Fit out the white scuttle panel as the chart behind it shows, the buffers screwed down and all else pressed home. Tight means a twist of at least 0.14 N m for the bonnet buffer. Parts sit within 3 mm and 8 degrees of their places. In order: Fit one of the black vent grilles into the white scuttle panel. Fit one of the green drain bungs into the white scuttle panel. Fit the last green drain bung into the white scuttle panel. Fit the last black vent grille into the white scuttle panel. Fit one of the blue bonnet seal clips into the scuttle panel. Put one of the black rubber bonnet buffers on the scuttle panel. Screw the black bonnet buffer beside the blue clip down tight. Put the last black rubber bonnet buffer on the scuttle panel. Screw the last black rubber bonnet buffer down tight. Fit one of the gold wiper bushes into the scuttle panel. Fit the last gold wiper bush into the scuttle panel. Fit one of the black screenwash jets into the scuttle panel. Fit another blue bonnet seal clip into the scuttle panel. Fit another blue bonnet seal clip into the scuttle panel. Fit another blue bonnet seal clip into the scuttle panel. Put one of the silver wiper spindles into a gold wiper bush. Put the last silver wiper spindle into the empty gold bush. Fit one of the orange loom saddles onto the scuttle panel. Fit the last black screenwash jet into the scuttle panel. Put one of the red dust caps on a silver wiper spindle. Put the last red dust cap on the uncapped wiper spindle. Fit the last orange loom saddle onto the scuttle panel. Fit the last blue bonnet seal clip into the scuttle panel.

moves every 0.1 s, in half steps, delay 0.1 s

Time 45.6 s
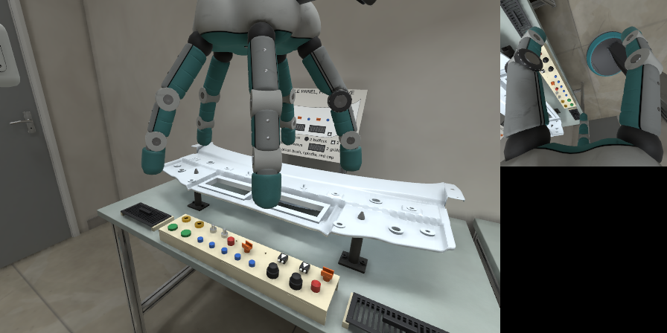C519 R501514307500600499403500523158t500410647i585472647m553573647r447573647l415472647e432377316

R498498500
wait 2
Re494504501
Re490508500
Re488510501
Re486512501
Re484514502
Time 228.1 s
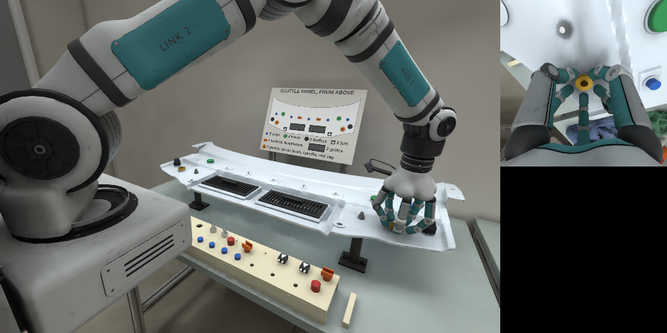C519 R592580380501600508597501475036t500473647i525492647m515521647r485521647l475492647e509464347

R496486501l501500500
R494472501t500501500
R492458500499498502500
R489448499498496500500t500499500i502500500m501501500r499501500l498500500
R472456495500490498500t500498500i503500500m502502500r498502500
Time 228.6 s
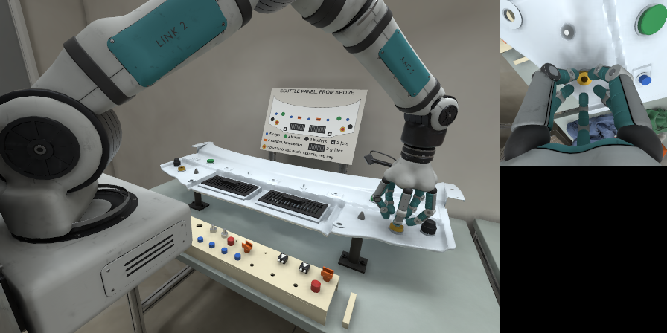C519 R591572380501600507597501476035t500474647i524492647m515521646r485521647l476492647e506460347

R450472488500480498500
R428488483497470497500m501501500r499501500l499499500
R410498479497462495500t500499500
R400502478497456495500
R398502478495456495500
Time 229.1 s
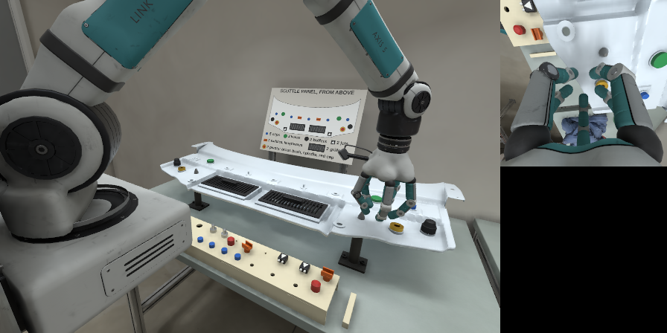C519 R571569375503600506600497506040t500472647i527492647m517523646r483522647l474491647e492446344

R398506480495456495500
R396510480497454495500
R398518486497452495500
R402528494499452494500
R406540503500454492500
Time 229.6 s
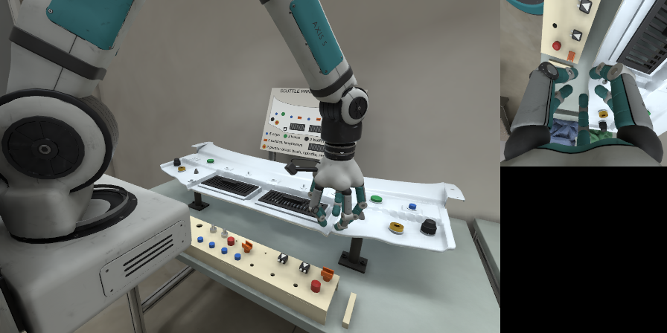C519 R543573372507600505587492549040t500472647i527492647m517523646r483522647l474491647e476436341

R412550510500454490500
R423554515500458490500
R437554520502462491500
R451546518502470493500
R462536512502476493500
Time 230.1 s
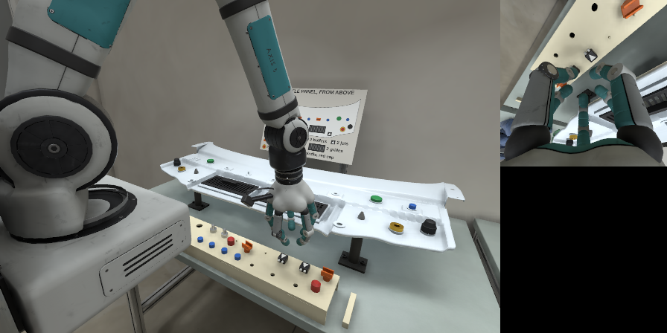C519 R524588376514599509562484577040t500472647i527492647m517523646r483522647l474491647e474436345

R473526509503484495500
R483518506501490498500
R491512504500494498500
R499510502500496498500
R502510501
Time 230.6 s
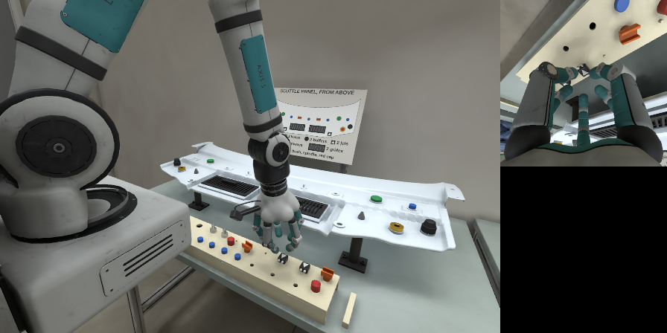C519 R520593378516598511553482583040t500472647i527492647m517523646r483522647l474491647e477438349

R502508501
R502502501
hold
hold
hold
hold
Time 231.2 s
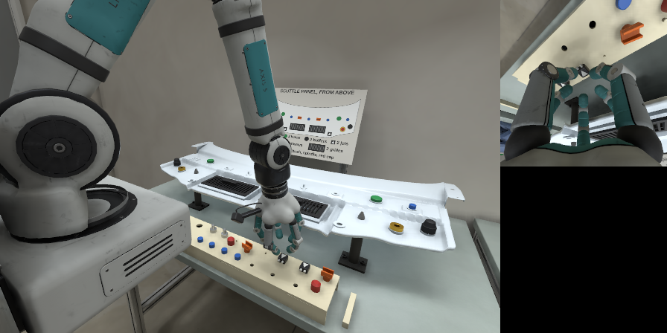C519 R521594379516598511553482583040t500472647i527492647m517523646r483522647l474491647e478439350

R500500498
R501500496
hold
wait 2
R500506500
R502516500
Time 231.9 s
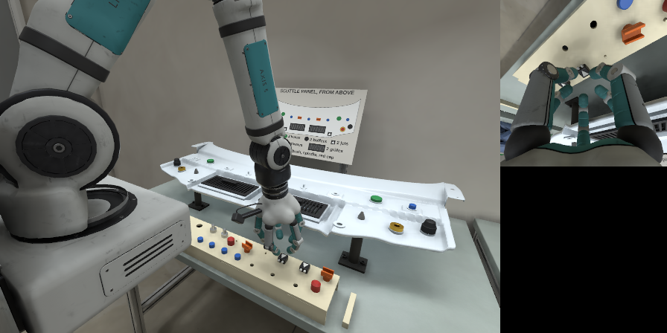C519 R521594379516598511553482583040t500472647i527492647m517523646r483522647l474491647e478439350

R504528501
R507538504
R507536504499500504500
R505530503496500507500
R503520503494500508500
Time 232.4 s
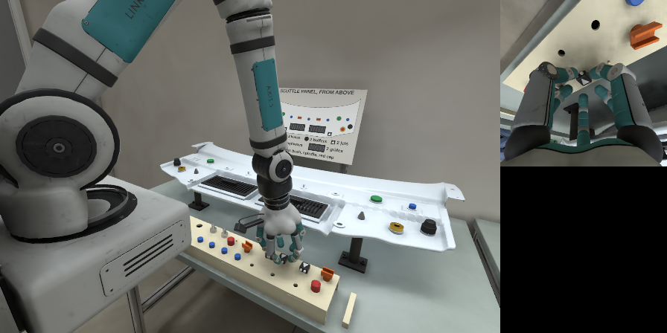C519 R523603380514599510553484583040t500472647i527492647m517523646r483522647l474491647e486446355

R500512502496500507500
hold
R500500498
hold
R500500498t500503500i496501500m498498500r502497500l504502500
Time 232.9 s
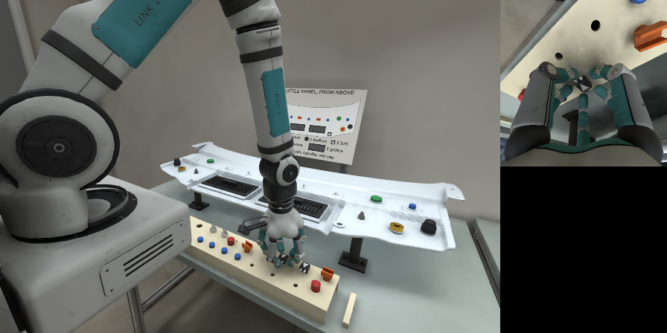C519 R523606380510599507554489583040t500472646i527492647m517523646r483522647l474491647e488447357

Rt500504500i495501500m497496500r503496500l505502500
Rt500504500i495501500r503496500l505502500
Rt500504500i495502500m497496500r503496500l506502500
Rt500499500i495502500m497496500r501500500l506502500
Rt500499500i495502500m500500499l506502500
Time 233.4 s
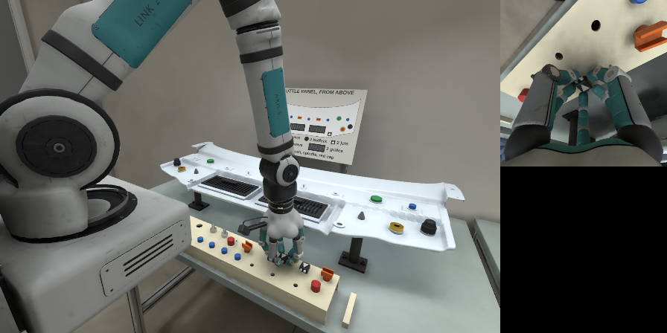C519 R523606380510599507554489583031t500476647i520494647m514519647r486519647l481494647e488447356

Ri494502499m500500499l506502499
Ri494502499l501501499
Rt500502499i496501498m497495498r503496498l505502497
Rt500505498i492502495m494492496r506492496l510503495
Rt500504498i493502496m495493497r505493496l508502496
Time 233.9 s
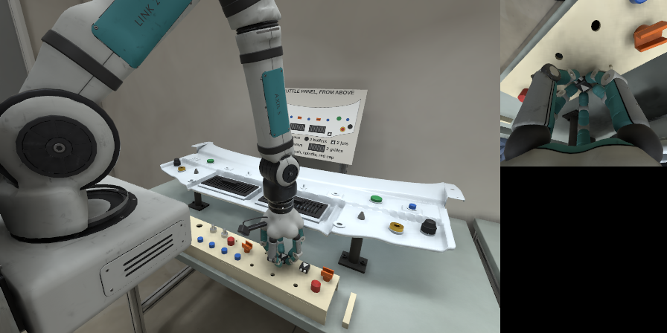C519 R523606380510599507554489583030t500476646i517495647m513518646r487518647l483495647e488448357

Rr504494497
hold
Rl508503496
Ri493502496
R500492498t500507497i489503494m494491495r506492495l512504493
R497482497t500510496i486505492m492488494r508489494l515505492
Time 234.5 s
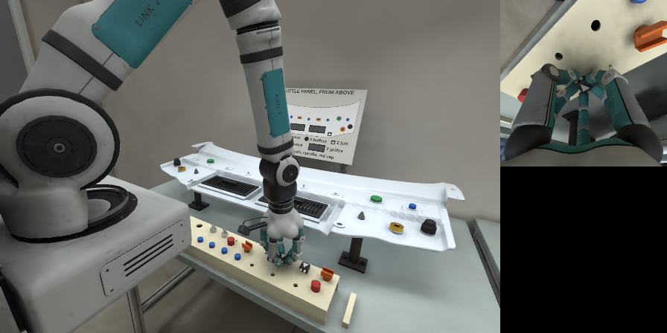C519 R523605380510599507554489583029t500476646i517494646m513518646r487518646l484495647e488447356

R494468493i485505491m492488493r508488493l516505491
R492454494
R487446497498492500500t500510495i484505491m492488493
R479444505496478501500l516505491
R465440515494458501500t500511495m492487493r508487493
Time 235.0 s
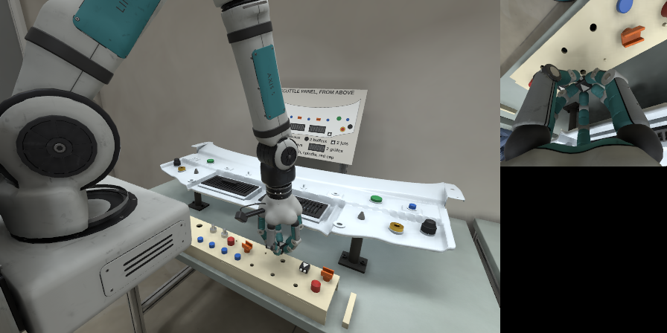C519 R520593380509599507547490588027t500477646i517495646m512517646r488517646l484495646e478439351

R450432525492436502500i483505490m491486492r508486492l518505490
R438428534490420502500t500512494i482506489m491486491l518505489
R431434544491414504500m491486491
R429444555491410504500
R429456563493410506500
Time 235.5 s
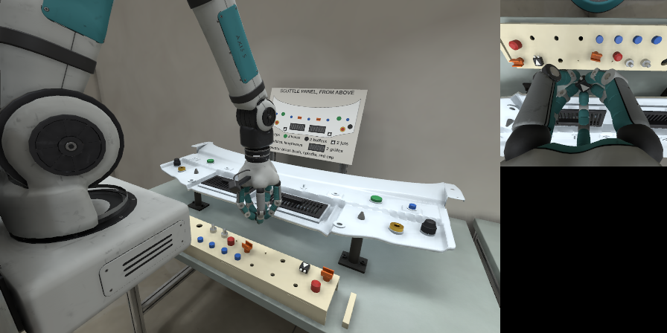C519 R503576391504600503476498597027t500477646i517494646m512517646r488517646l484495647e459431345

R429470571495412505500
R431480577497414505500
R431486581497414505500
R433490580497414505500
R434492582500416506500
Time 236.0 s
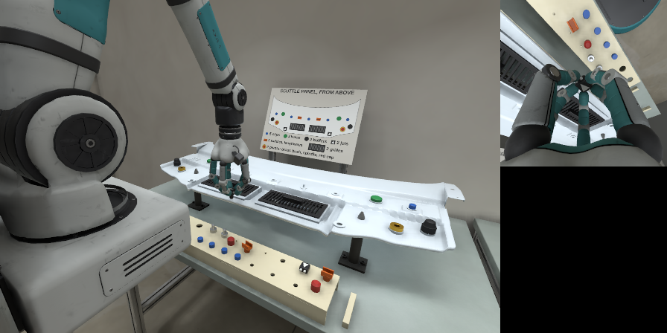C519 R484570412500600499412500548027t500477646i517494646m512517646r488517646l484495647e454432351

R432490583500416506500
R431490581500416506500
R431490581502416508500
R433490580502418508500
R435490578502420508500i483505490m492485491r507486492l519504489
